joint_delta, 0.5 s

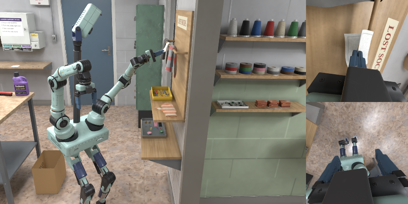R joints -90 14 -79 61 -8 110 7, 286 -174 1182, 0 0 -100, 0 -100 0, 94. L joints -72 -49 -23 99 31 -69 -32, 232 558 1398, 55 76 35, -25 -25 94, 2. Torso joints 244. Camera 1430 -900 1712, -61 70 -36, 74 67 3

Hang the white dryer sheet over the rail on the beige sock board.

L501499499502501499501498
